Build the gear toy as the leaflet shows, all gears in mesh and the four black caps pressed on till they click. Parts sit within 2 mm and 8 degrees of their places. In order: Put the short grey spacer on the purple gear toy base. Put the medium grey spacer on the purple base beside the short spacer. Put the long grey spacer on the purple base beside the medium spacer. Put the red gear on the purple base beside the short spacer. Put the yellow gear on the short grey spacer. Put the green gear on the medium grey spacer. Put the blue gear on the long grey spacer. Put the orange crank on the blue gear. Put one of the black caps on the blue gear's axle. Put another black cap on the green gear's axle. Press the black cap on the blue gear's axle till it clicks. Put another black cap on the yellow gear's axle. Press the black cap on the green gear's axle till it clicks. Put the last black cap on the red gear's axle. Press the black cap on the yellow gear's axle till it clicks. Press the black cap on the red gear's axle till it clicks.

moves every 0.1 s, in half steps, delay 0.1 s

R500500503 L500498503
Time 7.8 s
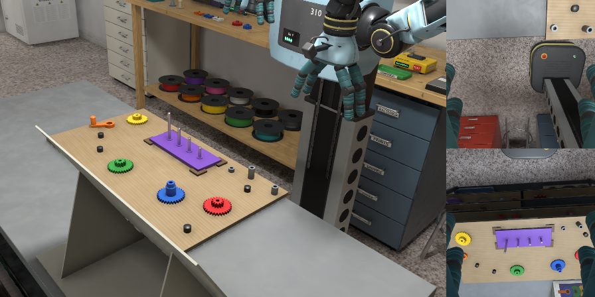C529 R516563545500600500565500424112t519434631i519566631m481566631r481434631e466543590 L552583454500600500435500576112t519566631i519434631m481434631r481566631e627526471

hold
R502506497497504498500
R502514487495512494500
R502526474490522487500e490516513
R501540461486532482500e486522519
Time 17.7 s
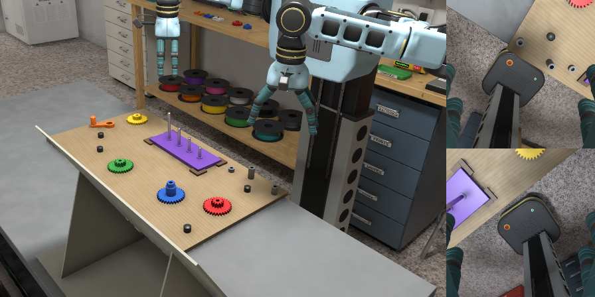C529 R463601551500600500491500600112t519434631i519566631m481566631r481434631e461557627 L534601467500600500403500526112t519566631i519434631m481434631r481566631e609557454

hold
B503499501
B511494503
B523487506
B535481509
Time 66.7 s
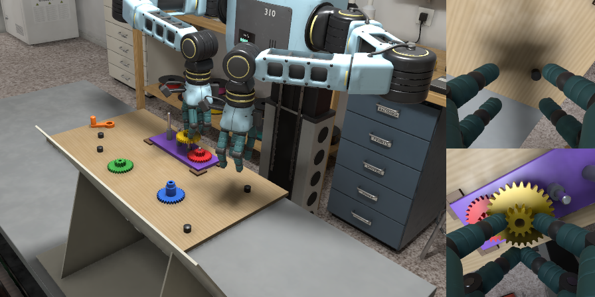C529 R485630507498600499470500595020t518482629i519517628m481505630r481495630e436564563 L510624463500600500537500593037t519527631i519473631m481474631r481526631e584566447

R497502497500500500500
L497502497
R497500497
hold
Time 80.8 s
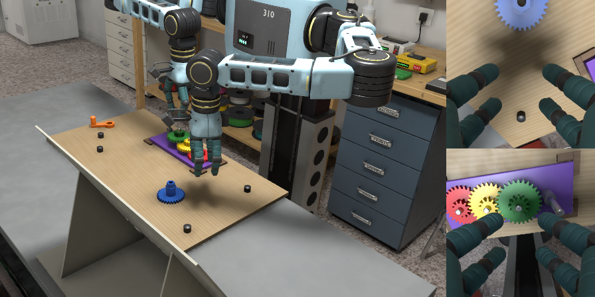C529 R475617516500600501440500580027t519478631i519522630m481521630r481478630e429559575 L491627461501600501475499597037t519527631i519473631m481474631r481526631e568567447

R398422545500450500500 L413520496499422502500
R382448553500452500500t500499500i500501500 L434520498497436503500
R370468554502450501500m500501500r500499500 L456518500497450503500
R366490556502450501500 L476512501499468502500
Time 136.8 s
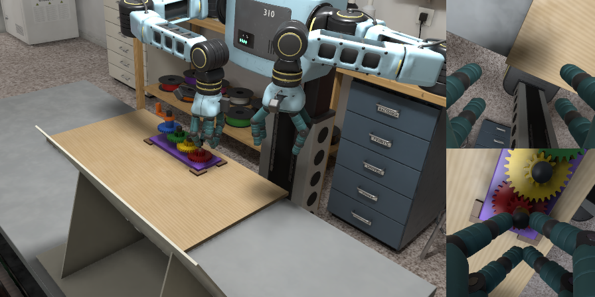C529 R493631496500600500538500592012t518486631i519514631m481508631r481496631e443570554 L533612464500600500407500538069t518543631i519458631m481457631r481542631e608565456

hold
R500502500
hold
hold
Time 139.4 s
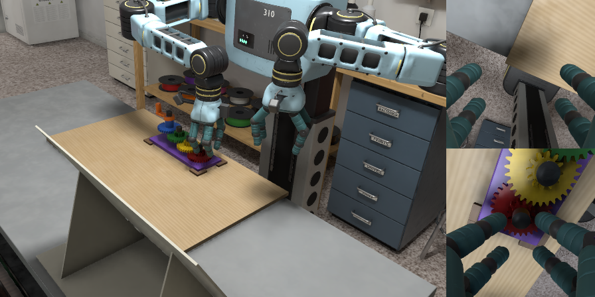C529 R493635496500600500538500593024t518480631i519520631m481520631r481481631e443572554 L533612464500600500407500538069t518543631i519458631m481457631r481542631e608565456

R501476511
R503484518t500504500i500495500m500495500r500505500
R503492521t500504500i500495500m500495500r500505500
R503500518t500504500i500496500
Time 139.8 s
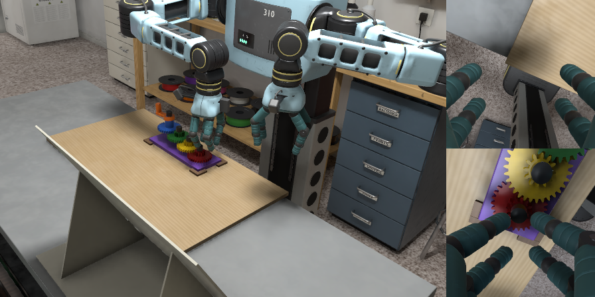C529 R493631497500600500538500593015t518484631i519516631m481515631r481485631e443570554 L533612464500600500407500538069t518543631i519458631m481457631r481542631e608565456

R501506511t500502499i500496498m500495498r500505498
R501510506502500501500t500502500i500498500m500499500r500501500
R500516500t500502499i500496498m500495498r500505498
R500520500t500503499i500495498m500494498r500506498
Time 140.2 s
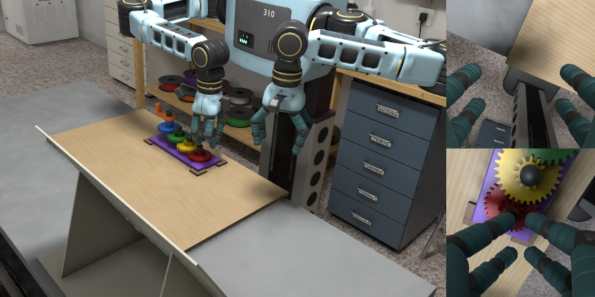C529 R494632498500600500538500592007t518488630i519511630m481511630r481489630e442570555 L533612464500600500407500538069t518543631i519458631m481457631r481542631e608565456

R500520500t500502500
Ri500497499r500503499
hold
Ri500499500
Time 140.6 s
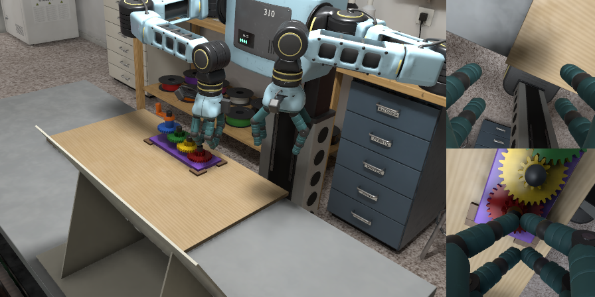C529 R493633497499600500538501593000t518492628i519507629m481507629r481493629e443570554 L533612464500600500407500538069t518543631i519458631m481457631r481542631e608565456

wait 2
R502504510t500498502i500501501m500499500r500501500
R505494509t500497502m500501500r500499500
R502492501t500495502i500504501m500503501r500497501
R498492493t500492501i500509501m500509501r500491501
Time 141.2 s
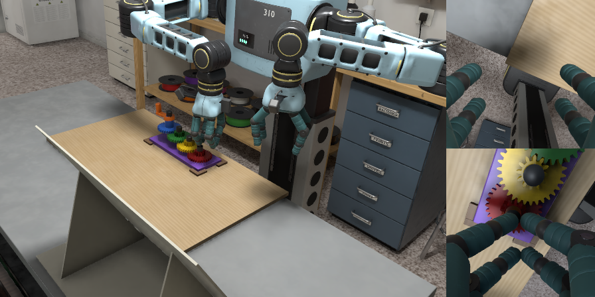C529 R494632498499600500538500593002t519490629i519508629m481508630r481492630e443570554 L533612464500600500407500538069t518543631i519458631m481457631r481542631e608565456

R495496488t500490501i500512501m500512501r500488501 L500498503
R495504491t500493501m500510501r500490501
R495514496
R497522500
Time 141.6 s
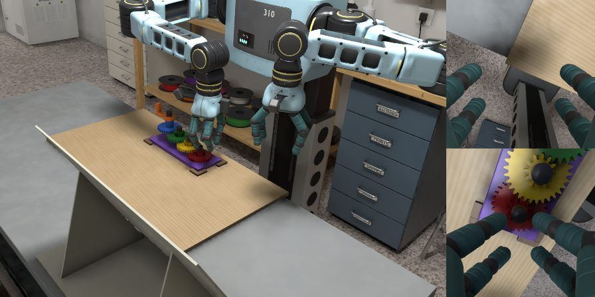C529 R493632496500600501538500592022t519480631i519519631m481519631r481481631e443570554 L533612464500600500407500538069t518543631i519458631m481457631r481542631e608565456

R499520502
R499514502
hold
hold
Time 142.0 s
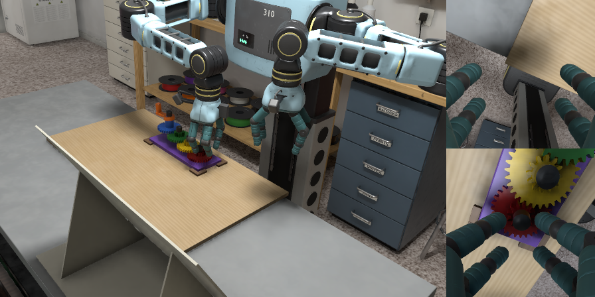C529 R493635496500600501538500592024t519480631i519520631m481520631r481480631e443572554 L533612464500600500407500538069t518543631i519458631m481457631r481542631e608565456

hold
Rt500505500i500496500m500495500r500505500
hold
Rt500505500m500495500r500505500
Rt500505500i500496500m500495500r500505500
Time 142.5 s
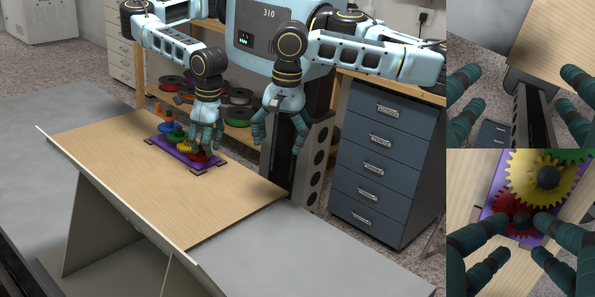C529 R493635496500600500538500592018t519483631i519518631m481517631r481483631e443572554 L533612464500600500407500538069t518543631i519458631m481457631r481542631e608565456

Rt500505500i500496500m500495500r500505500
R500500503t500503500i500501500m500495500r500505500
R500498503t500499500m500495500r500505500
R502496504m500495500r500505500
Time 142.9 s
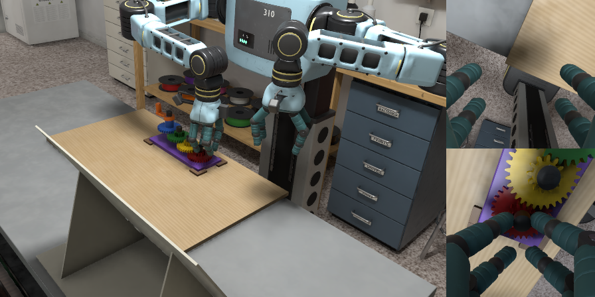C529 R493635496500600500538500592013t519487632i519516631m481511631r481489631e443572554 L533612464500600500407500538069t518543631i519458631m481457631r481542631e608565456

R502492504m500495500r500505500
R502490504t500502499i500499499m500499499r500501499
Rt500503499i500499500
R502494504i500498500m500500499r500500499
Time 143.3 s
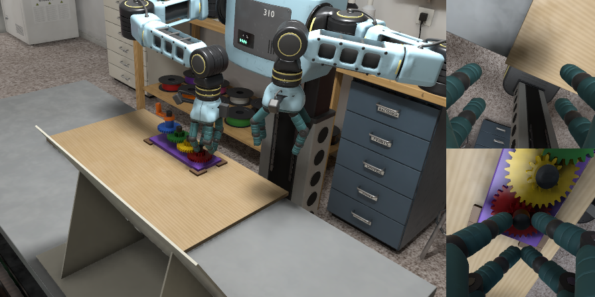C529 R493634496500600500538500592015t519486631i519517631m481507631r481493631e443572554 L533612464500600500407500538069t518543631i519458631m481457631r481542631e608565456

hold
Ri500499500
R500498503
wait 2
R500490503t500501500m500501500r500499500
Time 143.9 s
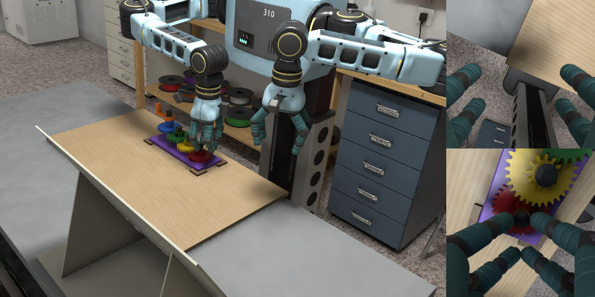C529 R493634496500600500538500592013t519487631i519516631m481508630r481492630e443571554 L533612464500600500407500538069t518543631i519458631m481457631r481542631e608565456

R499482504t500499500i500501500m500505501r500495501
R492474516t500486500i500512500m500519501r500481501
R481470529t500471500i500526500m500533500r500467500
R465468546t500474500i500524500m500529500r500471500
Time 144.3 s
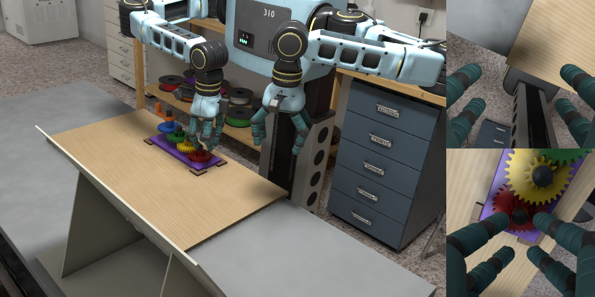C529 R492631497500600500538500592027t519478632i519522631m481518632r481482632e443570554 L533612464500600500407500538069t518543631i519458631m481457631r481542631e608565456

R452468562
R438464581
R430458598
R420456607
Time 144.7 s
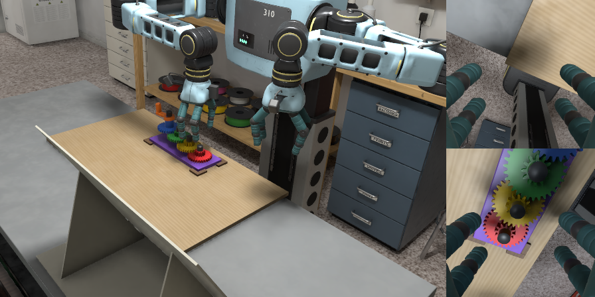C529 R485626506500600500538500592068t519457631i519542631m481542631r481458631e436568562 L533612464500600500407500538069t518543631i519458631m481457631r481542631e608565456

R414454611e445472630
R413454609 Le497498500
R413456609
R413458609
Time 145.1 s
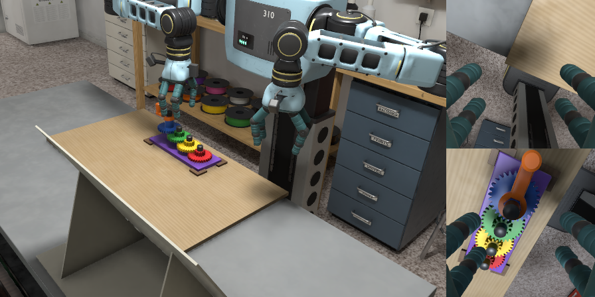C529 R471619523500600499538501592069t519457631i519542631m481542631r481458631e427564582 L533612464500600500407500538069t518543631i519458631m481457631r481542631e608566456

R415466609
R425472601
R435478589
R450486570
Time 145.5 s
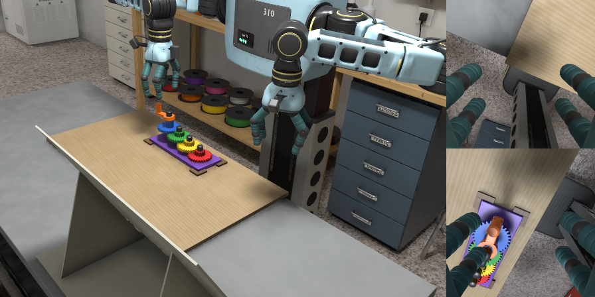C529 R459613539500600499538501592069t519457631i519542631m481542631r481458631e424562605 L533612464500600500407500538069t518543631i519458631m481457631r481542631e608565456

R465492552
R480498530
hold
R496500507
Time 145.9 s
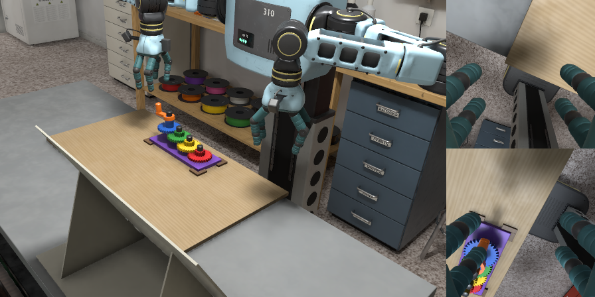C529 R453612547500600500538500592069t519457631i519542631m481542631r481458631e426562618 L533612464500600500407500538069t518543631i519458631m481457631r481542631e608565456

hold
hold
hold
hold
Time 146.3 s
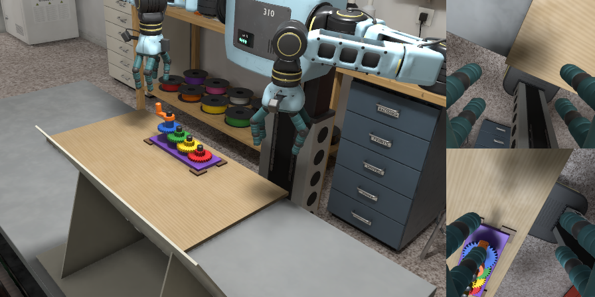C529 R453612548500600500538500592069t519457631i519542631m481542631r481458631e426562619 L533612464500600500407500538069t518543631i519458631m481457631r481542631e608565456

hold
hold
hold
hold
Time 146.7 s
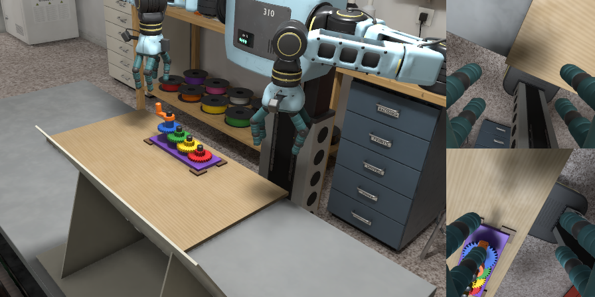C529 R453612548500600500538500592069t519457631i519542631m481542631r481458631e426562619 L533612464500600500407500538069t518543631i519458631m481457631r481542631e608565456

done
